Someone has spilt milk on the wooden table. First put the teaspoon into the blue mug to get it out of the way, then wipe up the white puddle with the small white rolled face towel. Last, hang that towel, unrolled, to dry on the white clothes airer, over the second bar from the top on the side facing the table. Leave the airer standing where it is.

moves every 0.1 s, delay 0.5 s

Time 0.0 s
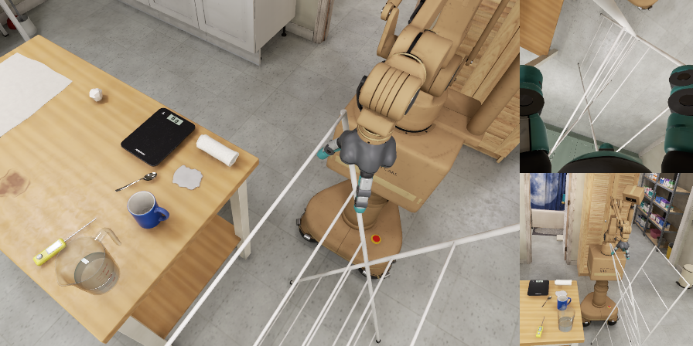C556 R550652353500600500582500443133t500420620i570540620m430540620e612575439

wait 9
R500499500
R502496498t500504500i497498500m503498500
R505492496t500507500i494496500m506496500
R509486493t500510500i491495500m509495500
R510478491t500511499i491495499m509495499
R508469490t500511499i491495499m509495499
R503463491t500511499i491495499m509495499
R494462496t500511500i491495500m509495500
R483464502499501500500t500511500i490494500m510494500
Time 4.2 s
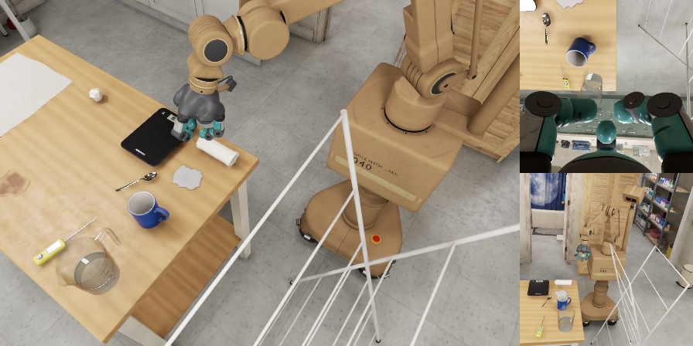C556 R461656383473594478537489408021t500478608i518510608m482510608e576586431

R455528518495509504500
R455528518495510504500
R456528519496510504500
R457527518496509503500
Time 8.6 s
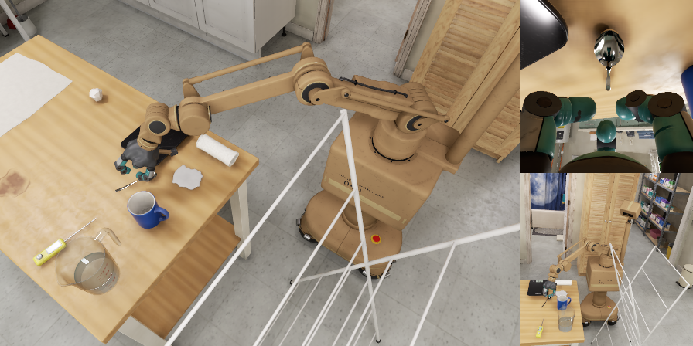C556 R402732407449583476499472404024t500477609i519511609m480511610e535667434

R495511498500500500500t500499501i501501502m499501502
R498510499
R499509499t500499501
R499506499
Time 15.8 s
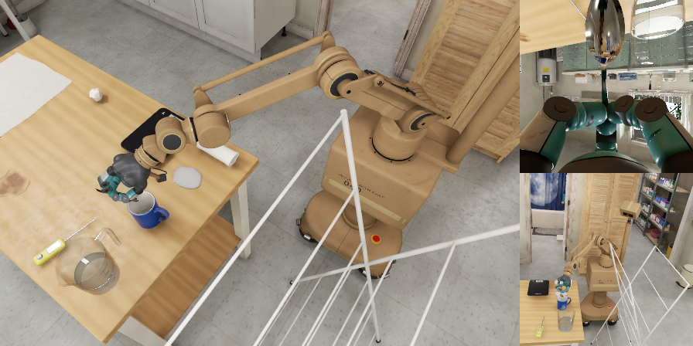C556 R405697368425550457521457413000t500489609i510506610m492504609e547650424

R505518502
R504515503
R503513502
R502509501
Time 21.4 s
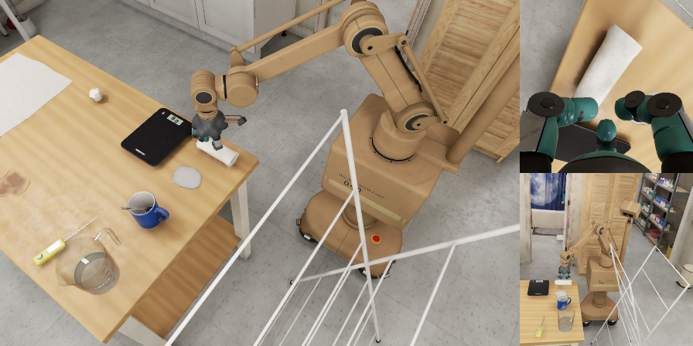C556 R462724433500600500444500417022t500479610i518511610m481511610e562632441

Rt500451510i542524510m458524510
Rt500456501i539523502m461523502
hold
Rt500485495i516509495m484509495
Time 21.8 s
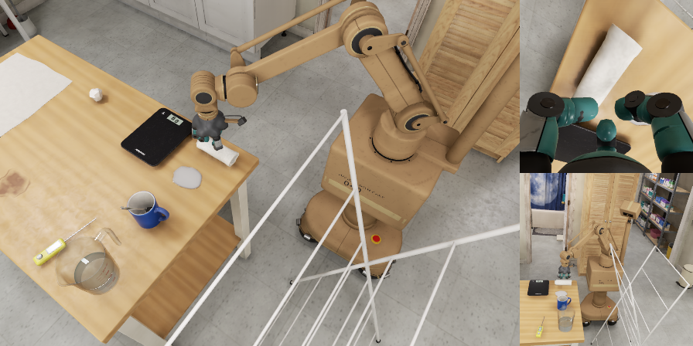C556 R462724432500600500444500417022t500479610i519511610m481511610e562632441

hold
hold
R500503501t500503500i498499499m502499499
R500506501t500508500i494496500m506497500
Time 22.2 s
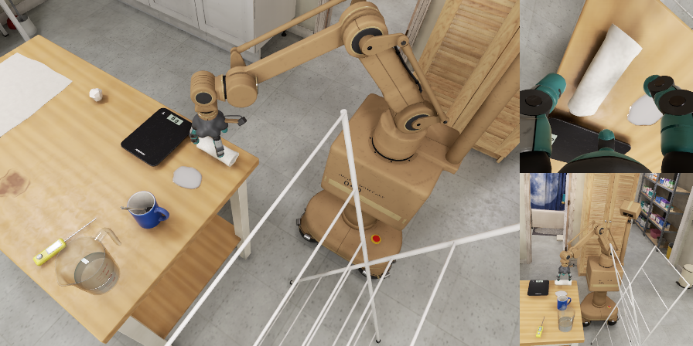C556 R462724432500600500444500417106t500434624i554531624m446531625e562632441

R500511500t500511500i491495500m509495500
R501515500t500511499i491495499m508495499
R500518500t500511499i491495499m508495499
R500519500t500511500i491495500m508495499
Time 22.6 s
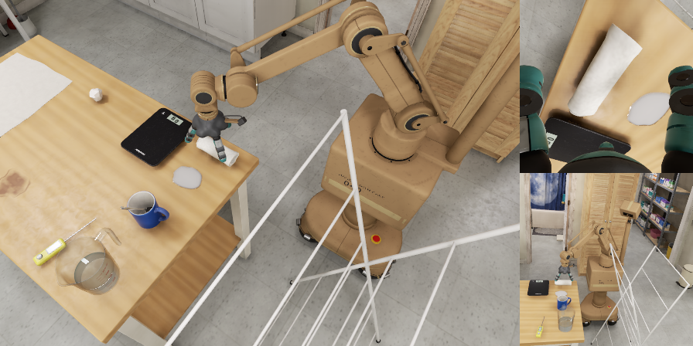C556 R462724432500600500444500417133t500420620i569540620m431540620e562632441

R500518500t500511500i491495500m509495499
R500515500t500511500i490494500m510494500
R500513500t500505500i491495500m510494500
R500511500t500505500i496498500m505497500
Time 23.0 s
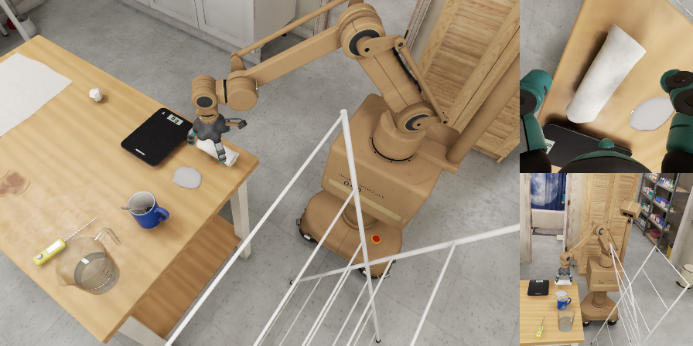C556 R462729433500600500444500417118t500431620i560535620m439535620e560633441

R501508500t500504500i496498500m504497500
R500504500i497498500
R500501500t500508499i490494498m509495499
Rt500501500i499500500m501500500
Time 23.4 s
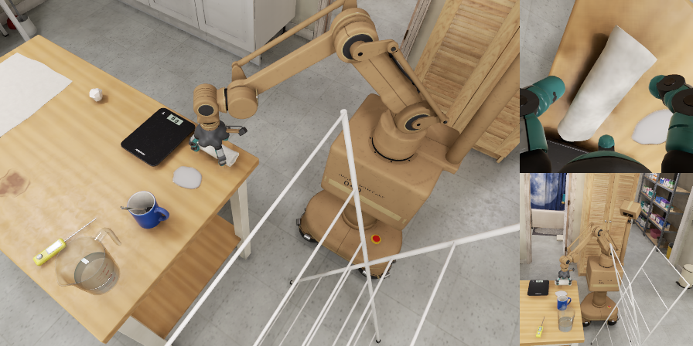C556 R462737433500600500444500417095t500443620i550529620m449529619e557636440

hold
Rm498501500
Rt500500501i500500501m501500500
Rt500504500i496498500m504498500
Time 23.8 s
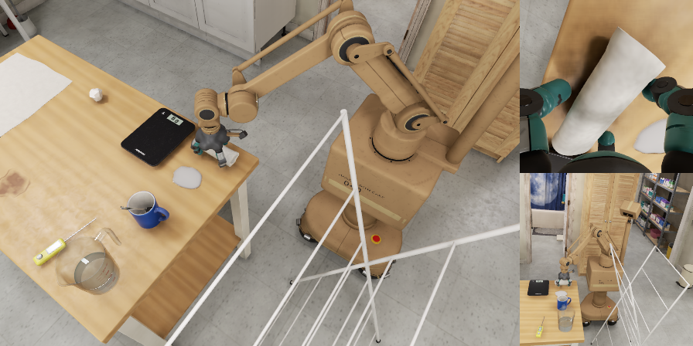C556 R462741433500600500444500417083t500449620i545526620m455526620e555637440

Rt500505500
Rt500505500i495497500m504498500
Rt500505500i495497500m504498500
Rt500505500i495497500m504498500
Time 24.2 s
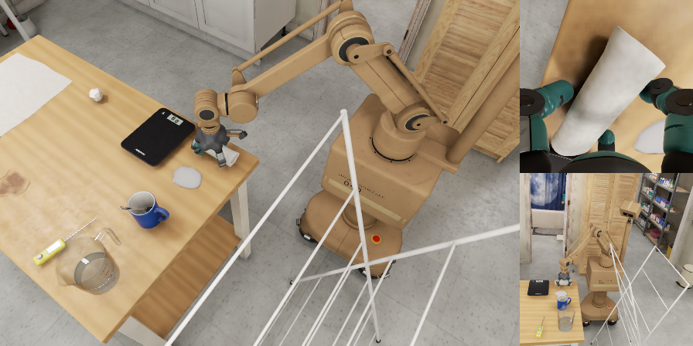C556 R462741433500600500444500417079t500450619i543525620m457525619e555637440

Rt500505500i495497500m504498500
Rt500505500i495497500m504498500
Rt500505500i495497500m504498500
Rt500505500i495497500m504498500
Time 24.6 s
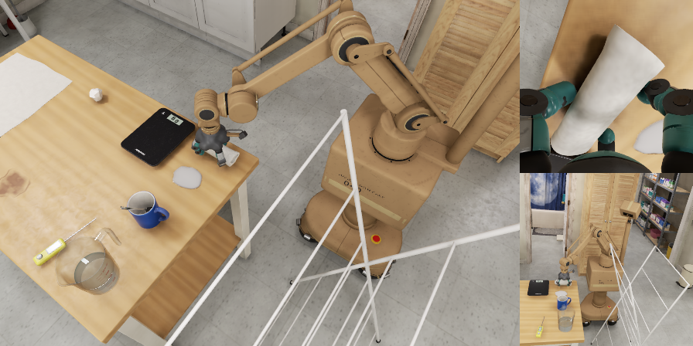C556 R462741433500600500444500417071t500454620i540523620m460523620e555637440

Rt500505500i495497500m504498500
Rt500505500i495497500m504498500
Rt500506500i495497500m504498500
Rt500506500i495497500m504498500
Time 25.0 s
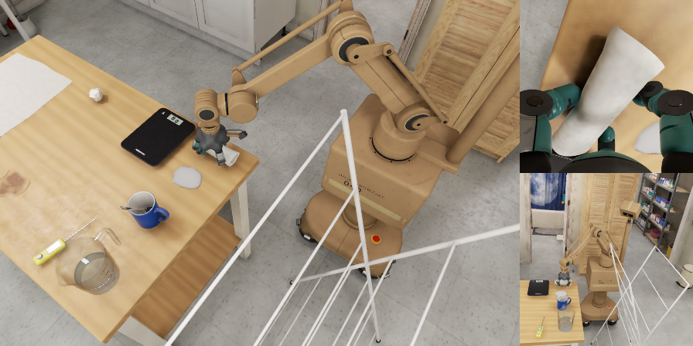C556 R462741433500600500444500417060t500460620i535520620m464521620e555637440

Rt500506500i495497500m504497500
Rt500506500i494497499m504497500
Rt500506500i494497499m505497500
Rt500506500i494497500m505497500
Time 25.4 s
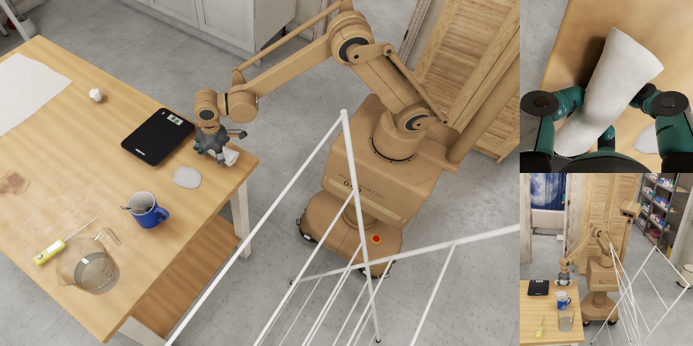C556 R462741433500600500444500417050t500466620i530517620m468519620e555637440

Rt500506500i495497500m505497500
Rt500506499i494497502m505497499
Rt500506499i493496501m505497499
Rt500507499i492496500m505497499
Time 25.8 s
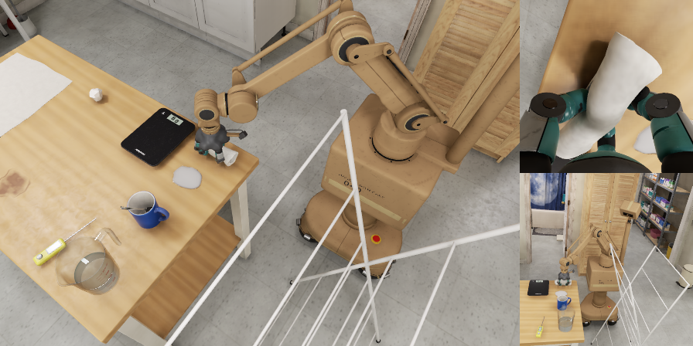C556 R462741433500600500444500417038t500472620i525514620m472516620e555637440

Rm505497500
Rt500506499m506497502
Rt500502499i498499500m507496503
Rm508495500
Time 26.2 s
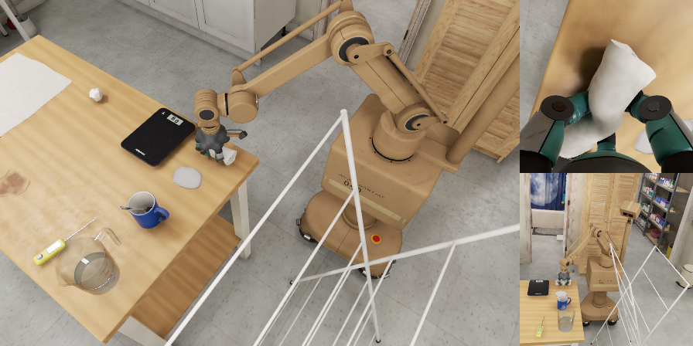C556 R462741433500600500444500417027t500478620i520512621m476514620e555637440

hold
Rm507496498
Rt500506497i493496497m506497497
Rt500510495i488493494m510494494
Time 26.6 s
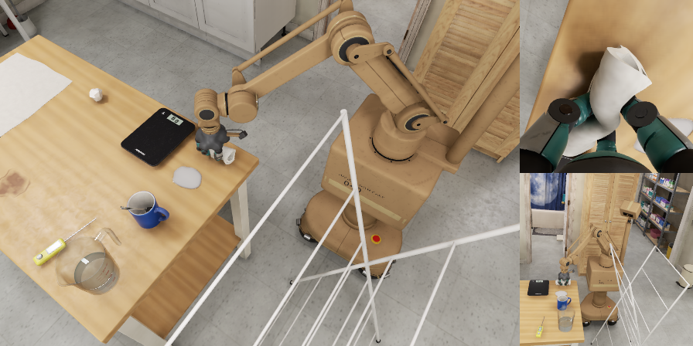C556 R462741433500600500444500417020t500482621i517510623m479512621e555637440

Rt500512493i484491490m514492490
hold
hold
Rm513492491
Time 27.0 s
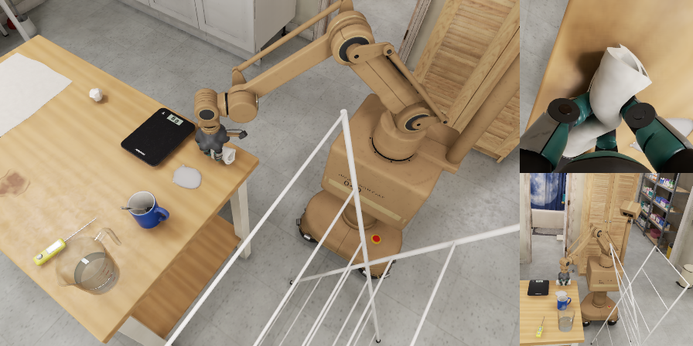C556 R462740433500600500444500417019t500481621i518510624m483510624e555637440

R499499498
R497497494
R494496486
R490496477
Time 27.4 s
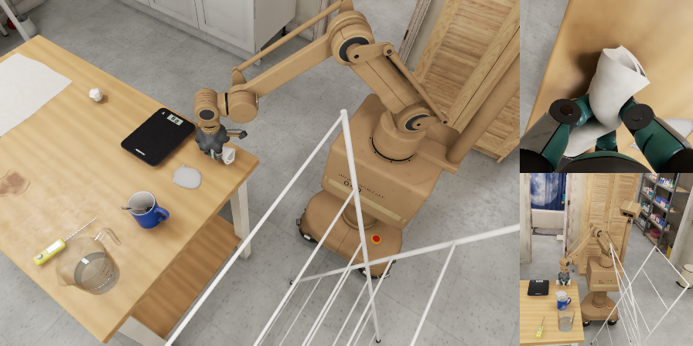C556 R462741433500600500444500417015t500483620i516509623m484509623e555637440

R487500470
R485505468
R484507469
R483505470
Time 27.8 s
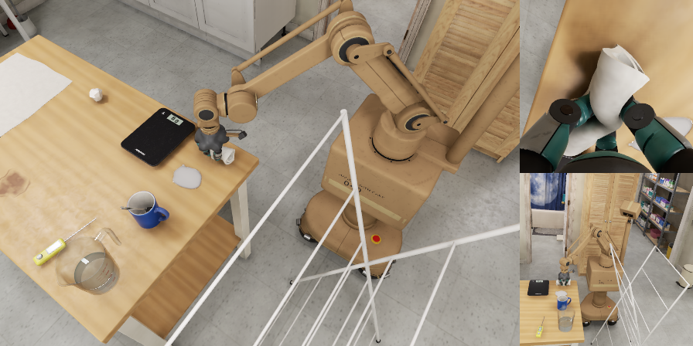C556 R462740431500600500444500417015t500483620i516509623m484509623e555637440

R481504470
R480502470
R480502470
R480502470
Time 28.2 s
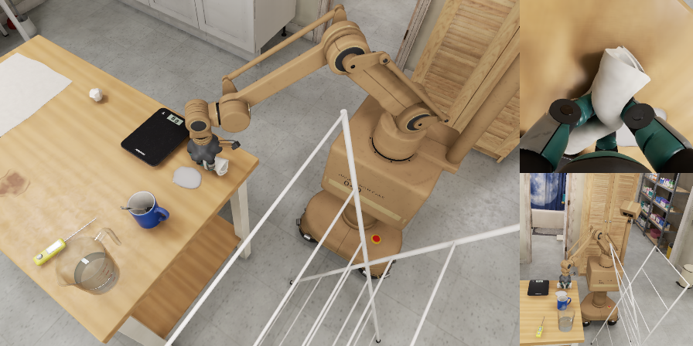C556 R456740420500600500444501417015t500483620i516509623m484509623e551642435

R480502471
R479502473
R475501484
R469502500
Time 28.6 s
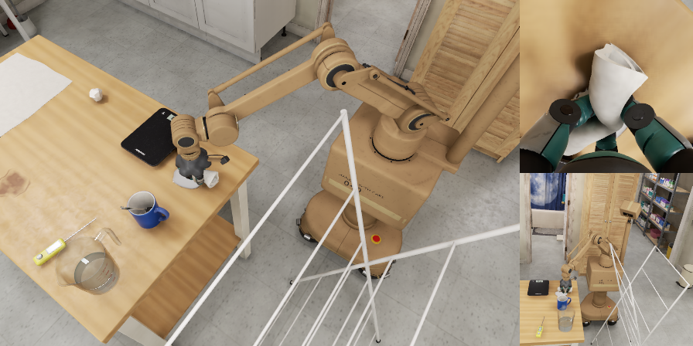C556 R448741407501600501444501417015t500483620i516509623m484509623e546650429

R468502514
R472502523
R484502528
R499502531
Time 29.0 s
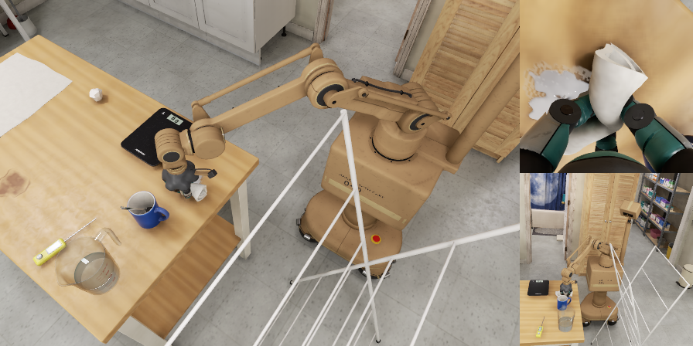C556 R440741395501600501444501417015t500483620i516509623m484509623e540661424

R512501532
R518501532
R520501532
R520501533
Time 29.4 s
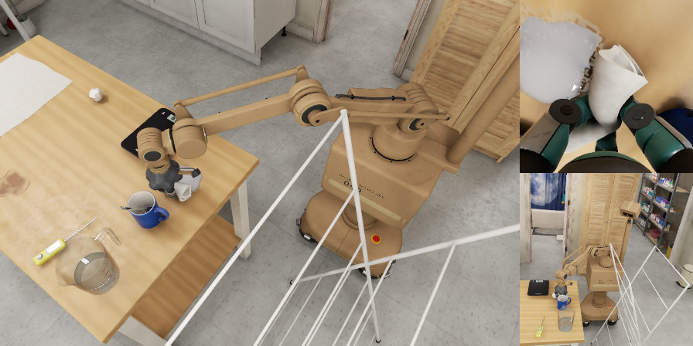C556 R428741399501600500444501417015t500484620i516509623m484509623e532678425

R521501529
R522502523
R519502510
R510501494
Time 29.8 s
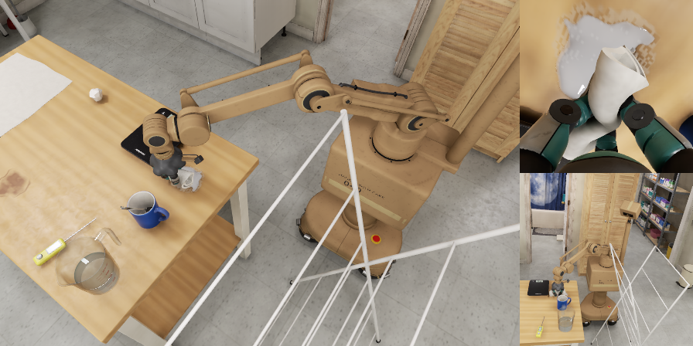C556 R431741411500600500444500417015t500483620i516509623m484509623e535666430

R499501480
R489502472
R483502470
R481501470
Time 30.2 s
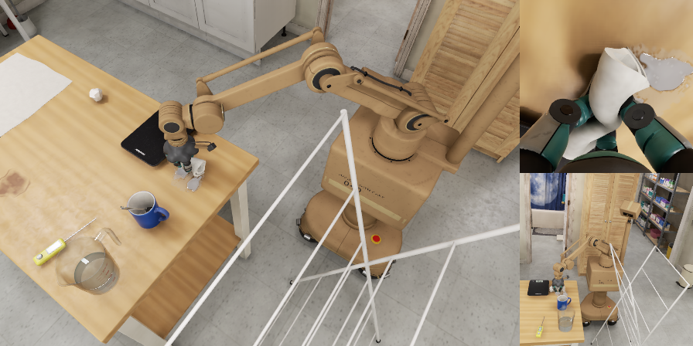C556 R439741422499600500444499417015t500484620i516509623m484509623e541654436

R481501470
R481502470
R488502472
R500501476
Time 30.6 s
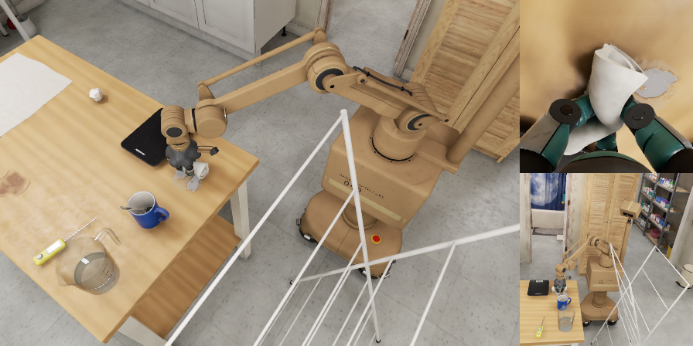C556 R440741416500600500444500417015t500483620i516509623m484509623e541656433

R511501487
R519502503
R522501518
R522501527
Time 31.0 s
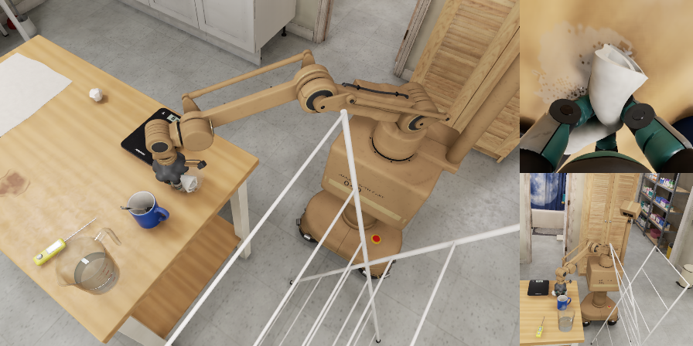C556 R431741403501600501444501417015t500484620i516509623m484509623e535668427

R521501531
R520501532
R519502532
R517502531
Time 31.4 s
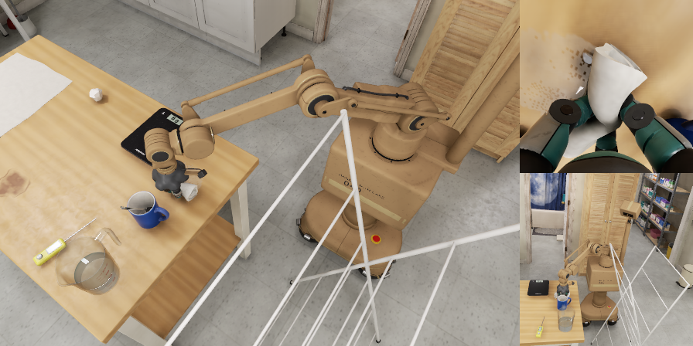C556 R434741398500600500444500417015t500484620i516509623m484509623e537665425

R509501524
R496501512
R487502496
R482502482
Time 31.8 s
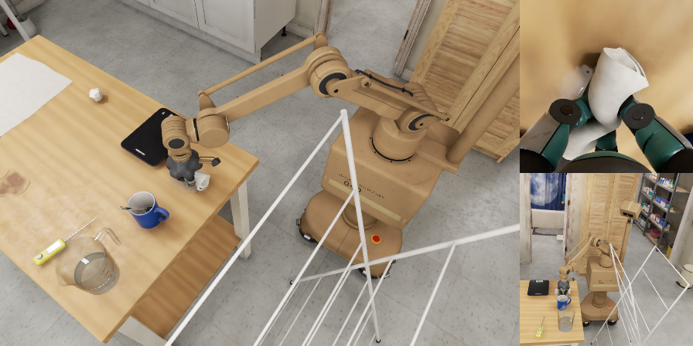C556 R443741409499600500444500417015t500484620i516509623m484509623e543653430

R480501473
R480502469
R480502470
R480501470
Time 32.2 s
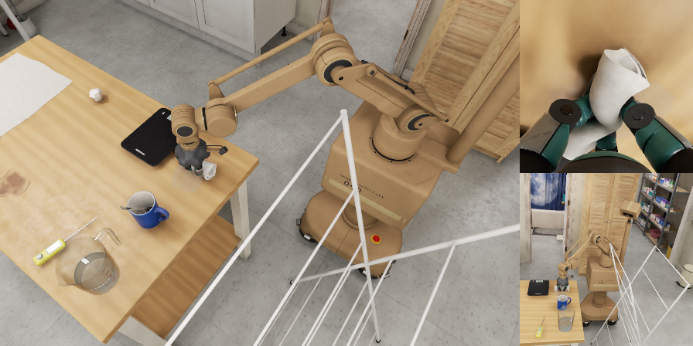C556 R447741418500600500444500417015t500484620i516509623m484509623e545649434

R483497474
R488491480
R493482490
R498473499
